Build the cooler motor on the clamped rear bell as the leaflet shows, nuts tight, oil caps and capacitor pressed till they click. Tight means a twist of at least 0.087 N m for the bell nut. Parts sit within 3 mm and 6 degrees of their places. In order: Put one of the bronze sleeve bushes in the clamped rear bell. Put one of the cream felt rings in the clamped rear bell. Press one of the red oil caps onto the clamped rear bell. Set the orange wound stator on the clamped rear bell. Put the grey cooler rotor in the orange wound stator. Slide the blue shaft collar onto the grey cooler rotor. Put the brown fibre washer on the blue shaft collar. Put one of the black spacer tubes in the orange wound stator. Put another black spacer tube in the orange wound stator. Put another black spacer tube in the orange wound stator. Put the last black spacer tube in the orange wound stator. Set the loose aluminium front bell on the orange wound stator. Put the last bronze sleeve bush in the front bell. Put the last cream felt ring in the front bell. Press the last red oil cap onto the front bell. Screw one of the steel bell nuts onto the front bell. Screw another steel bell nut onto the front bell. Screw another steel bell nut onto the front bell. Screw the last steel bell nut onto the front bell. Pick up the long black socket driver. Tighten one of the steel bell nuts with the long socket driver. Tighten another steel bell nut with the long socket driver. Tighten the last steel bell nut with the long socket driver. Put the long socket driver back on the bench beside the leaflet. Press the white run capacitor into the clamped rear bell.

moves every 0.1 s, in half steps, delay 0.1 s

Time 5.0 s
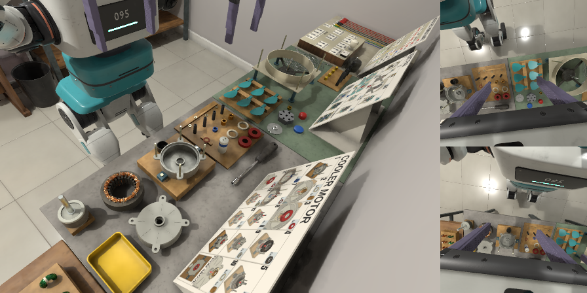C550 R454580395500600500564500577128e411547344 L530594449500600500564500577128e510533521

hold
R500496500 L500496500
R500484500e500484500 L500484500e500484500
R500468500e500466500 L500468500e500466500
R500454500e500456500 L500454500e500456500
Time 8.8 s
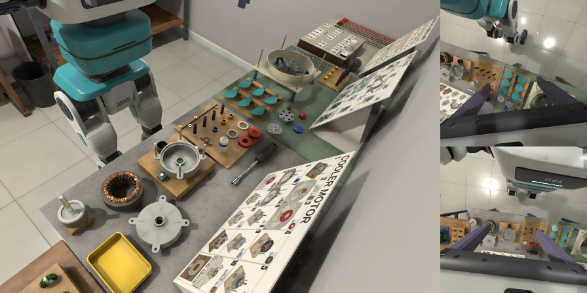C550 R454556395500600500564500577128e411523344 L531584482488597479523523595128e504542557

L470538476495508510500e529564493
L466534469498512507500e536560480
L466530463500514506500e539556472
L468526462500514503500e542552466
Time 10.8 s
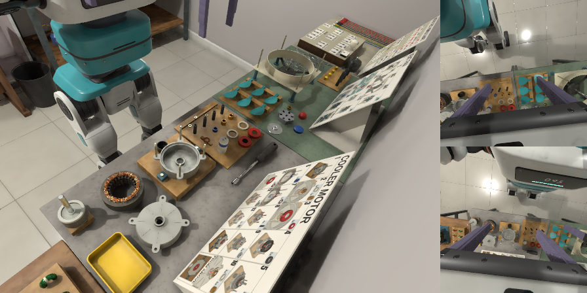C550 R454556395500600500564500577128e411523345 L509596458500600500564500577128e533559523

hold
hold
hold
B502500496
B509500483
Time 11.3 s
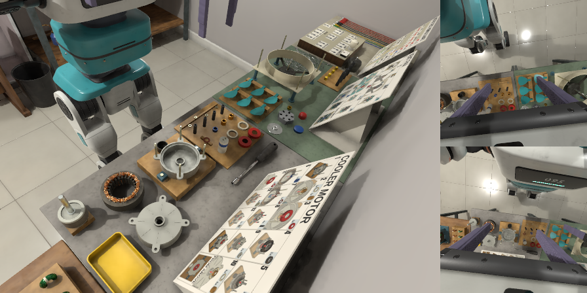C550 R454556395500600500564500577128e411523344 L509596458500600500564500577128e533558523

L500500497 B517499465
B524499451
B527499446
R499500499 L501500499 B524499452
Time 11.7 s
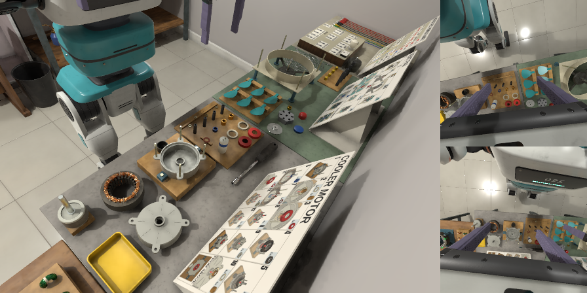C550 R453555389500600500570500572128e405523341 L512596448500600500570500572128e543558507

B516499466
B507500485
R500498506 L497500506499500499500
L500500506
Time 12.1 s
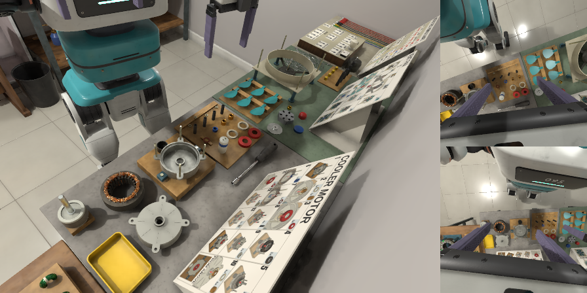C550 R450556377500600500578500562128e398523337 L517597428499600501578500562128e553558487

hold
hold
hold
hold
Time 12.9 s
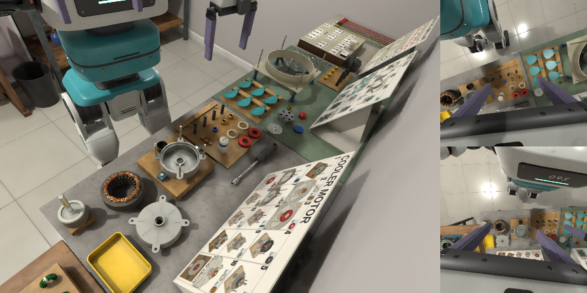C550 R450558376500600500578500563128e394523336 L517600428500600500578500563128e553558489

R483566434500494500500e428510490 L512584472500494500460
R482570430500494500500e438528483 L514590468499494499460
R482570427499494499500e451546477 L515592470499492499460
R482570427499494499500e457552477 L514592468497492500471
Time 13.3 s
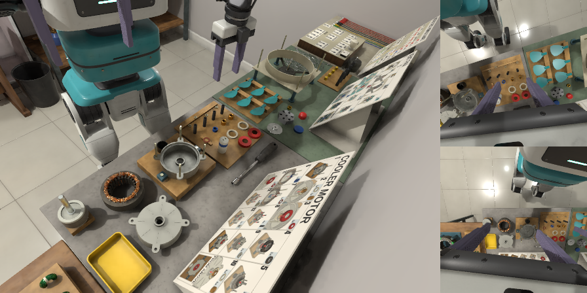C550 R447571364500600500575500566128e380526333 L520615423500600501575500566071e553564488

R482572427500494500500e460552483 L513592469497494500500
R483572429500494500500 L512590472499494499500
R483570429499494501500 L511586476499492499500
R482570427497494500500 L509582483
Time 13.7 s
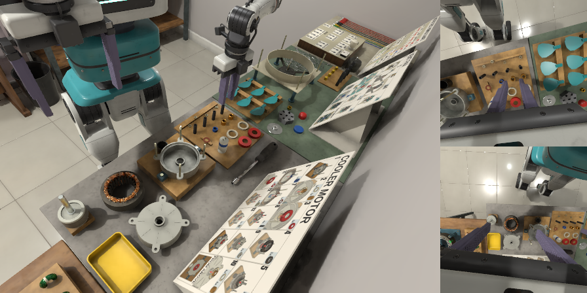C550 R442588346500600501572499570128e371538329 L523638416500600501571500570032e553572484

R480572428499494499500 L503568492499496501500
R480572428499494499500 L500552497
R483570429497494500500 L500528500499500499500
R485570430499494501500e483526499
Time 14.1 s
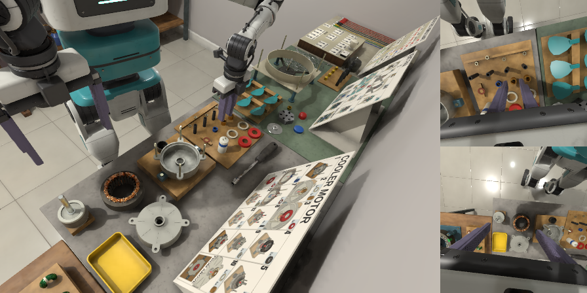C550 R438604330500600501568499573128e364548327 L524653413499600500568500573032e552578483

R483562437500496500500 L500500500
R485552446499496499500
R490538460 L500500500
R495524474497498500500
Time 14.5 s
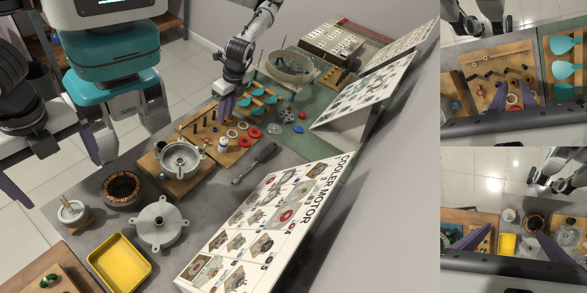C550 R435618316500600501565499576128e361554327 L524655413500600500569500573032e552579483

R498512489
hold
R500500500500500500500
hold
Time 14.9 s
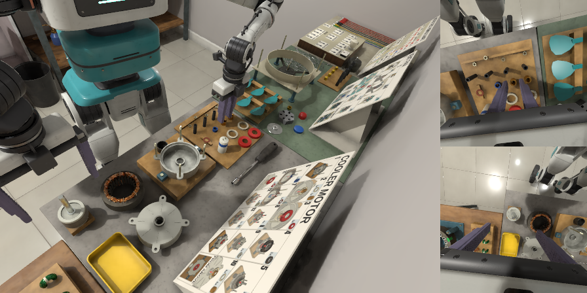C550 R434622312500600500564500577128e360555327 L524655413500600500569500573032e552579483

hold
L501502499
L500506497
L500514497
L500518500
L500514500
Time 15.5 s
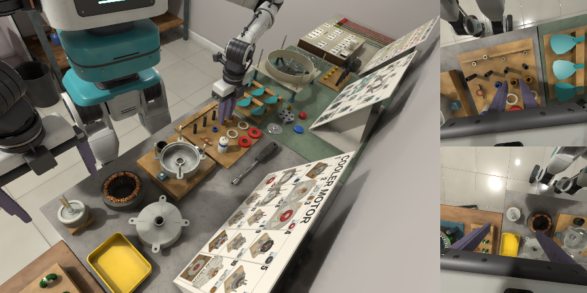C550 R434622312500600500564500577128e360555327 L524655413500600500569500573032e552579482

L500506500
hold
L500500500500500500479
hold
hold
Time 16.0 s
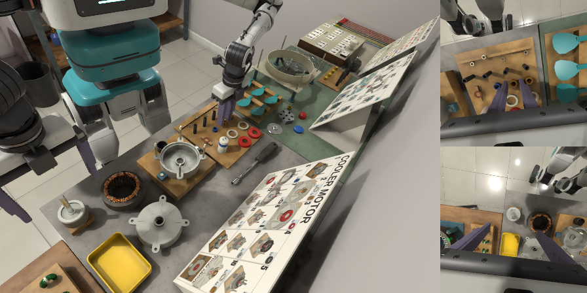C550 R434622312500600500564500577128e360555327 L524658413500600500569500573032e552580482

hold
hold
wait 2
L500496500
L499490499
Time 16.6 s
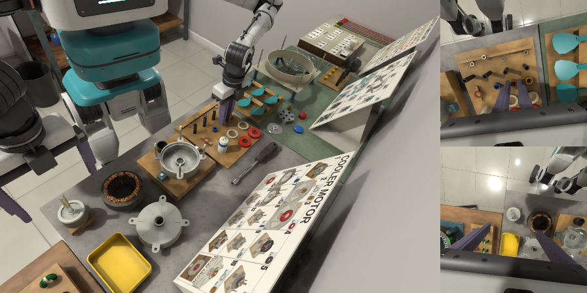C550 R434622312500600500564500577128e360555327 L524658413500600500569500573019e552580482

L492474488
L480460472
L465458448
L453462429
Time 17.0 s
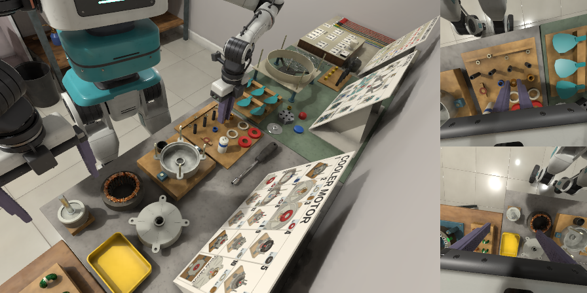C550 R434621312500600500564500577128e360555327 L522653410500600500569500573019e552579479

L445468420
L444470418
L445472417
L444472416
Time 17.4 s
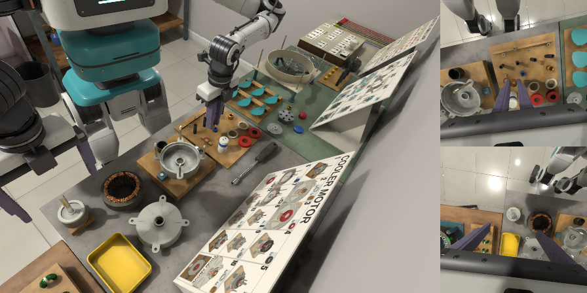C550 R434622312500600500564500577128e360555327 L511645393500600501569499573019e549580457

L443474414
L444478416e456484410
L444484418
L448492423
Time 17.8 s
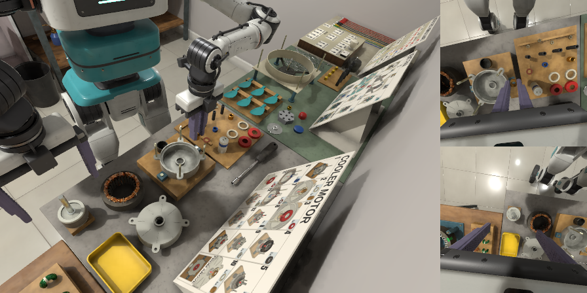C550 R434622312500600500564500577128e360555327 L499640375500600501569499573019e541578436

L460508439
L473524459
L487538480
L497542494
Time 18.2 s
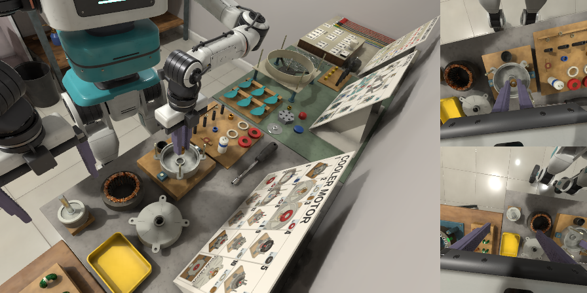C550 R434622312500600500564500577128e360555327 L490641361500600501569499573019e531578423

L500528500
L503510500
hold
hold
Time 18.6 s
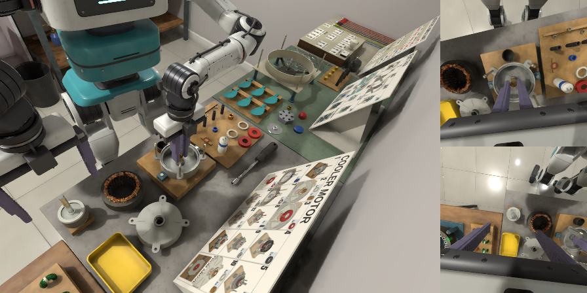C550 R434622312500600500564500577128e360555327 L489647360500600500569500573019e530581423

hold
L499502501
L499504501
L500506500
L500508500
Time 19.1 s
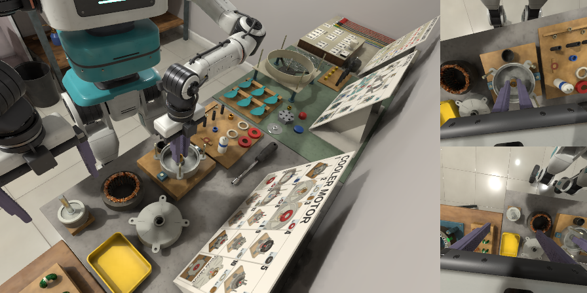C550 R434622312500600500564500577128e360555327 L489648361500600500569500573019e530582424

L500510500
L500510500
L500510500
L499512501
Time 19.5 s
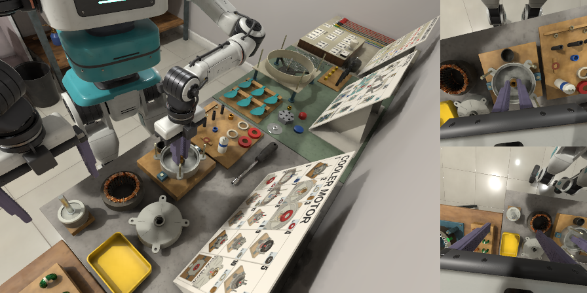C550 R434622312500600500564500577128e360555327 L489649360500600500569500573019e530582424

L499510501
L499508501
hold
L499504501
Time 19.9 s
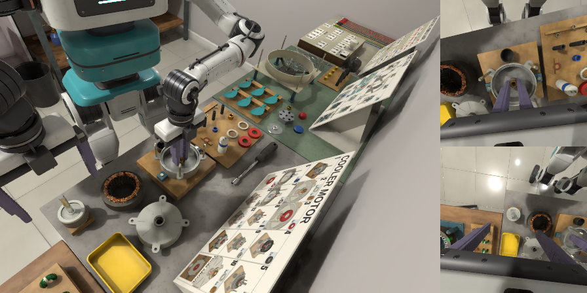C550 R434622312500600500564500577128e360555327 L489651360500600500569500573019e530583424

L499504501501500501500
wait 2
L499502501
L499500501500500500515
L499500501500500500509
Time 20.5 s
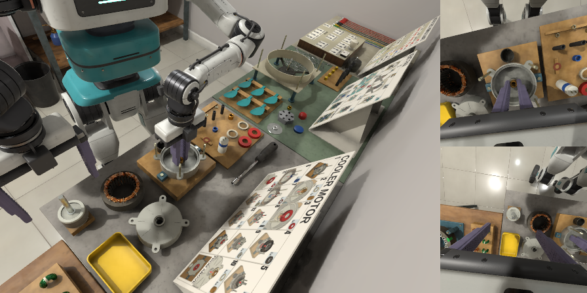C550 R434622312500600500564500577128e360555327 L489651360500600500569500573019e530583424

hold
hold
hold
hold
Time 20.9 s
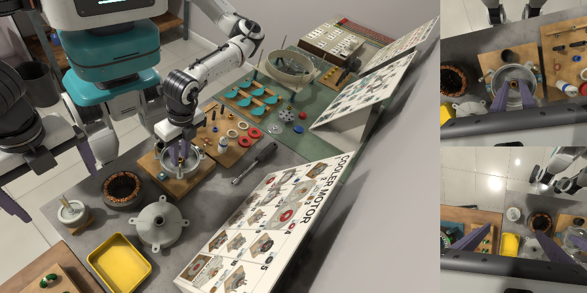C550 R434622312500600500564500577128e360555327 L489651361500600500569500573028e530584424

L501494499
L501474499
L501450501500498500526
L508428509500490500500e515464505
L516418515500484500500e521458511
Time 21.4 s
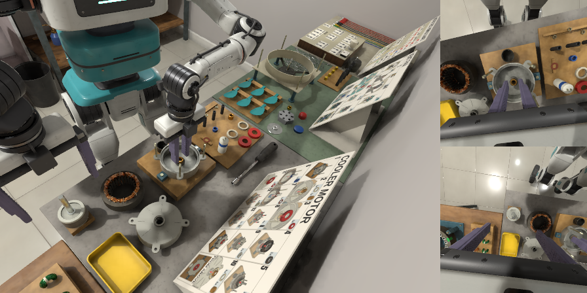C550 R434622312500600500564500577128e360555327 L489647361500600500569500573028e530581424

L519428518500484500500e521466514
L520446519501486501500e519474515
L523470522501488501500
L530488527501490499500
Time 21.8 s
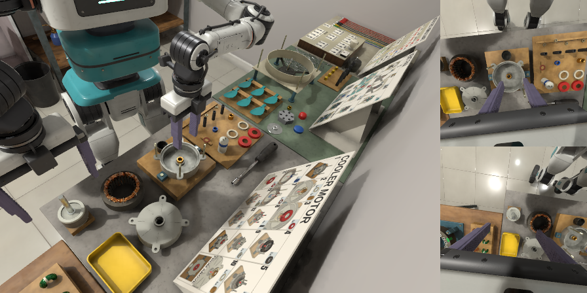C550 R434622312500600500564500577128e360555327 L493631364500600499561501580054e535574427

L546500542501486499500
L560506556501480501500
L569520567501478501500
L575532570500476500500
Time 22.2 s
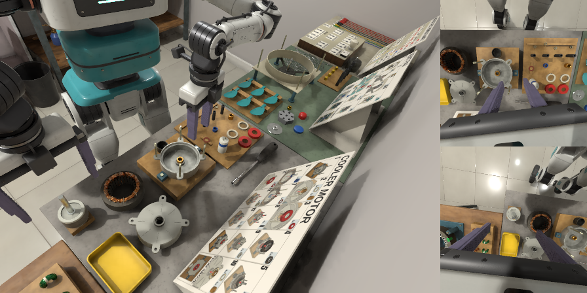C550 R434622312500600500564500577128e360555327 L503629373500600500550500587054e542574437

L575540570500476500500
L574542568501476499500e529508590
L569550564501476499500
L564558558501476501500
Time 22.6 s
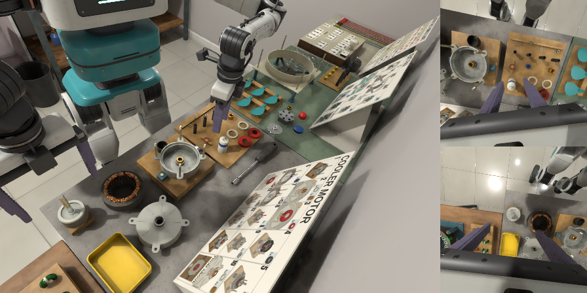C550 R434622312500600500564500577128e360555327 L519637389500600499533501594054e550577457

L549566547501478501500
L534566531501480499500
L520554519501486499500
L512536510500492500500
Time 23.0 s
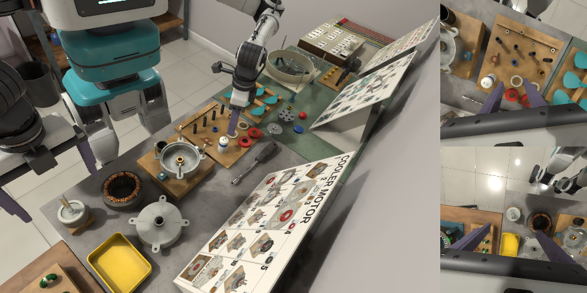C550 R434621312500600500564500577128e360555327 L530651399499600500517500599054e551582471

L507518505499496499500
hold
hold
hold
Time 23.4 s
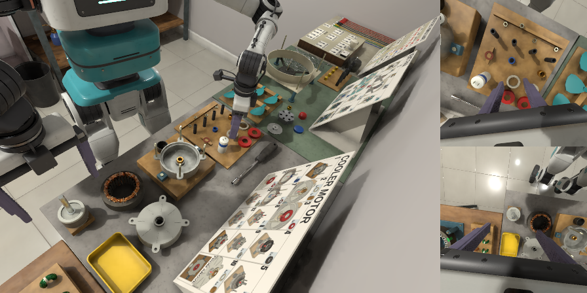C550 R434622312500600500564500577128e360555327 L532656400500600500513500599054e551583473

L500516500
L500530500
L500524500
L500510500
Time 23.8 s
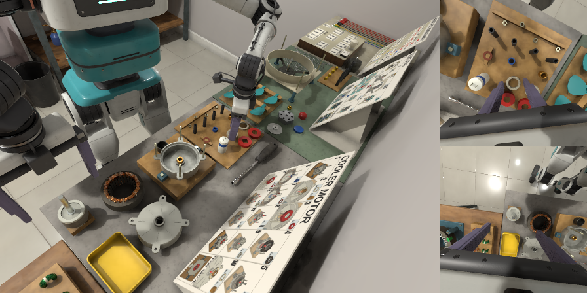C550 R434622312500600500564500577128e360555327 L532659400500600500513500599054e551585473

hold
hold
L500500500500500500479
hold
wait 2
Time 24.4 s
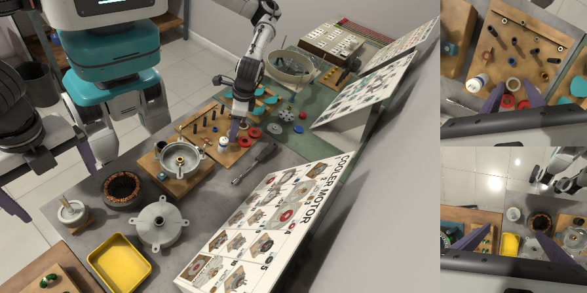C550 R434622312500600500564500577128e360555327 L532661400500600500513500599054e550585473

hold
hold
L500496500
L500482500
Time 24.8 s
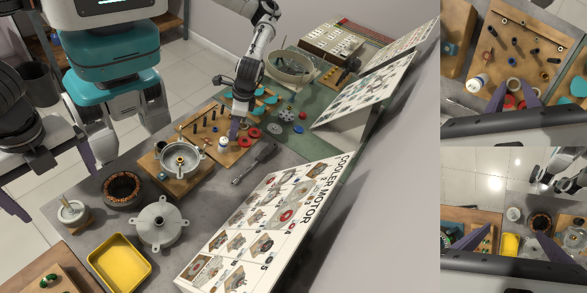C550 R434622312500600500564500577128e360555327 L532661400500600500513500599040e550585473

L499464499500500500490
L491444490
L478428479e504472469
L460428466
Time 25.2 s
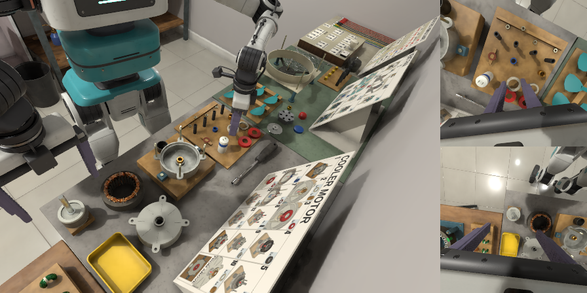C550 R434621312500600500564500577128e360555327 L530651399500600499513501599040e551583472

L448436453
L439448442
L435456438
L431462436
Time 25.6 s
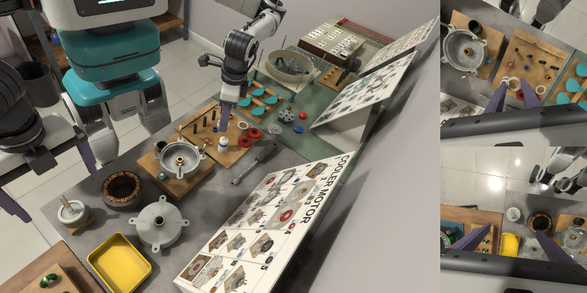C550 R434622312500600500564500577128e360555327 L519638388500600500513500599040e550579459

L432464435
L436466439e465478418
L440472444
L447486451
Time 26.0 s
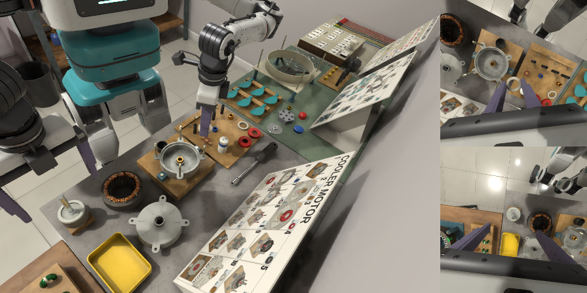C550 R434622312500600500564500577128e360555327 L506631376500600500513500599040e543575440

L454504458
L456532459
L456558459
L465568467
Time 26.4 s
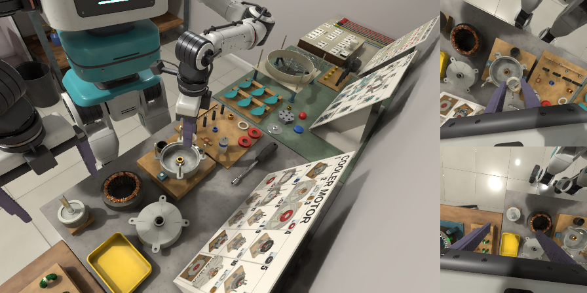C550 R434621312500600500564500577128e360555327 L495632366500600500513500599040e535576428

L477566478
L488552490
L497536497
L500518500
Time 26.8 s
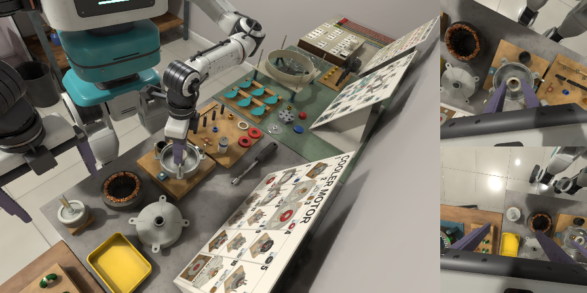C550 R434622312500600500564500577128e360555327 L489646361500600500513500599040e530582424

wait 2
L500500500
hold
L500506500
L500510500503500500500
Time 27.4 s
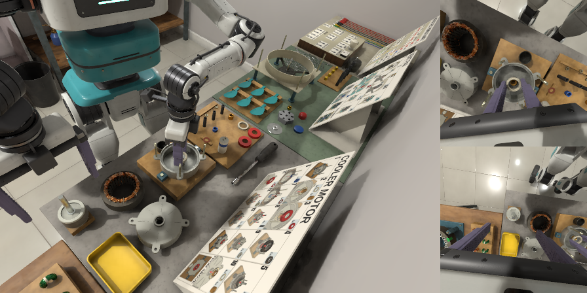C550 R434622312500600500564500577128e360555327 L489648360500600500513500599040e530584424

L500510500
L500510500500500500500
L500510500
L501510501
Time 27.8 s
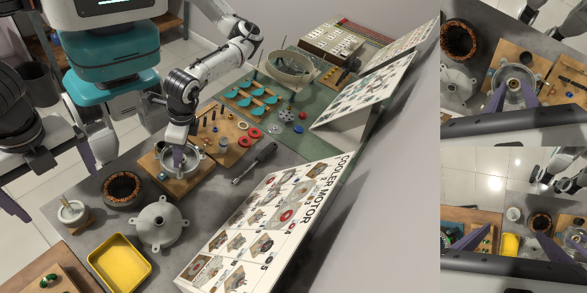C550 R434622312500600500564500577128e360555327 L489650360500600501513499599040e529585424

L501510501
L500510500
L500510500
L500510500e499498499
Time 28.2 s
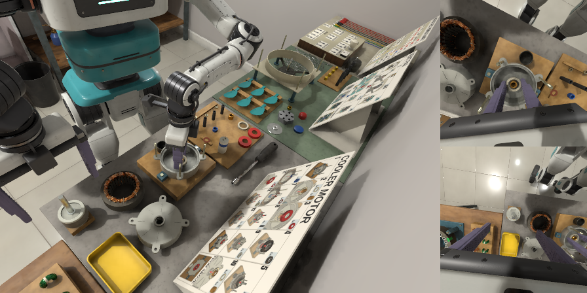C550 R434622312500600500564500577128e360555327 L489652361500600500513500599040e529586424

L500510500
L500508500
L500506500
R500500500
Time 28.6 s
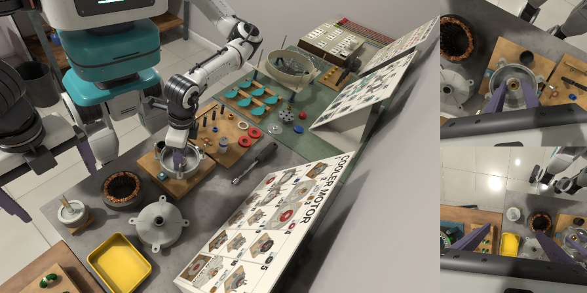C550 R434621312500600500564500577128e360555327 L489654361500600500513500599040e529586424

hold
L500500500
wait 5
L500500500500500500514
L500500500500500500509
hold
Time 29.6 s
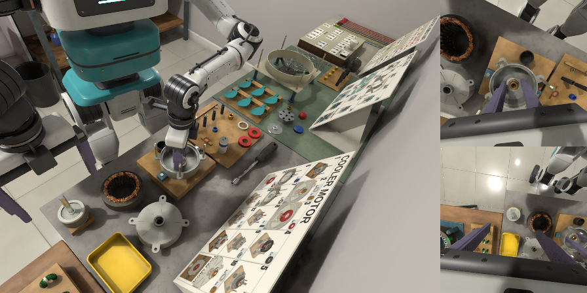C550 R434621312500600500564500577128e360555327 L489654361500600500513500599042e529586424

hold
hold
hold
L500496500
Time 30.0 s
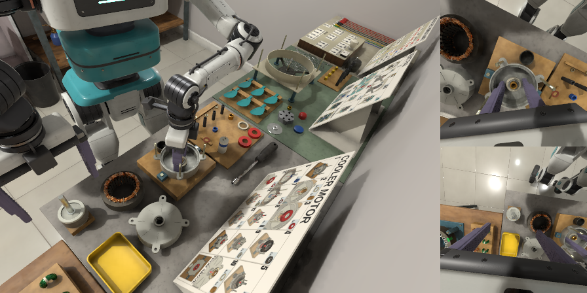C550 R434621312500600500564500577128e360555327 L489654361500600500513500599049e529586424

L500486500
L500470500
L500454500
L504438502500498500511
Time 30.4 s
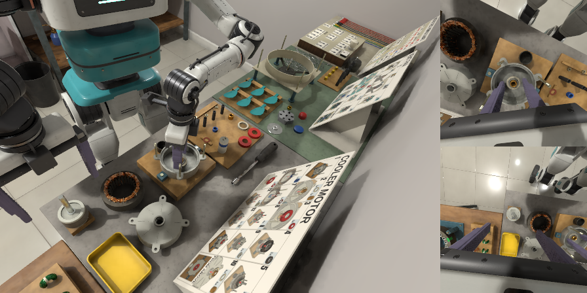C550 R434621312500600500564500577128e360555327 L489649361500600500513500599049e529584424

L510424505500496500500
L514420509500494500500
L521434514
L525456515503496500500
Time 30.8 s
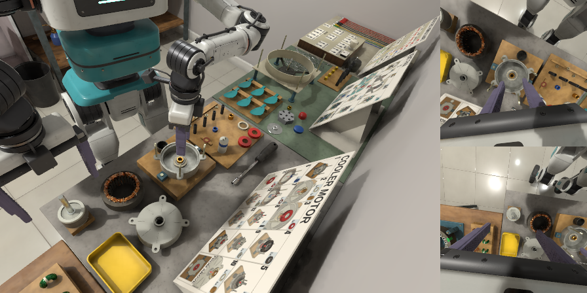C550 R434621312500600500564500577128e360555327 L492633362500600500510500600057e532578424

L529478517
L536492521500496500500e524490527
L550498530500496500500
L565502538500494500500
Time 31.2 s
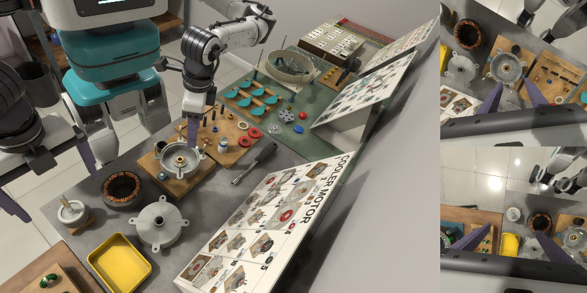C550 R434622312500600500564500577128e360555327 L499629366500600500507500600060e536575429

L576508544500494500500
L583516549500494500500
L583528549501492499500
L582536547501492499500
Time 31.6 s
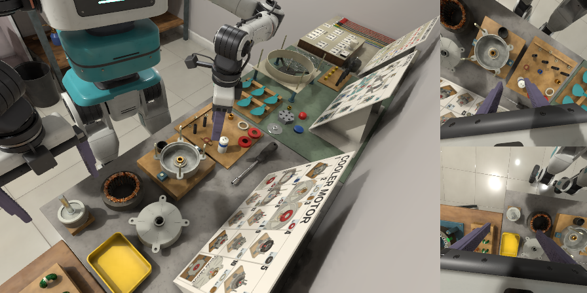C550 R434621312500600500564500577128e360555327 L516631376500600500502500600060e545576443

L579542547501492501500e524508570
L576546544500492500500
L572556543501494499500
L561562537501494499500
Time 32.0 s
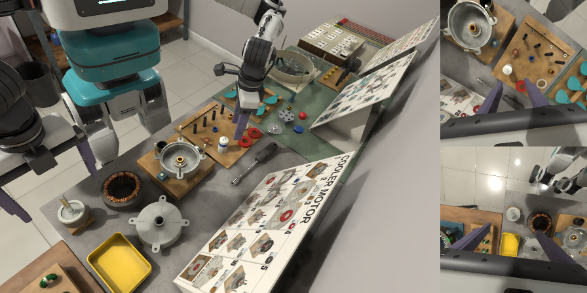C550 R434621312500600500564500577128e360555327 L533641387500600500497500600060e550578458

L546562526500494500500
L529554517500496500500
L519540512500496500500
L511524506
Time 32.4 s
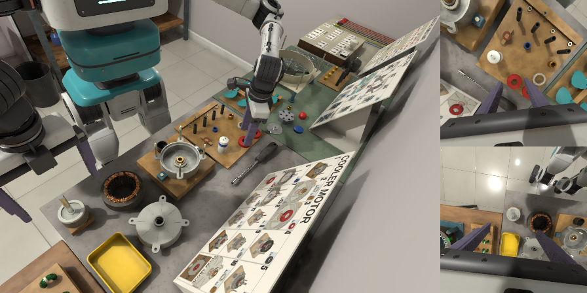C550 R434621312500600500564500577128e360555327 L542652392499600501493499600060e551583466

hold
L500502500
hold
hold
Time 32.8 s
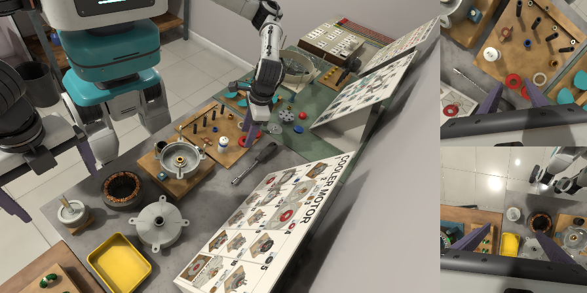C550 R434621312500600500564500577128e360555327 L543656392499600501492499600060e550584467

L500510500500500497500
L500520500
L499522499499500499500
L499518499
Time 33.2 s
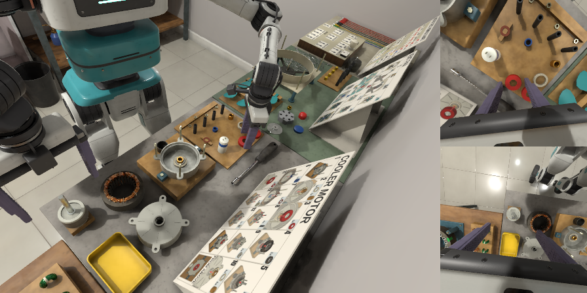C550 R434622312500600500564500577128e360555327 L543658392501600501492500600060e550585467

L500512500
L500506500
hold
hold
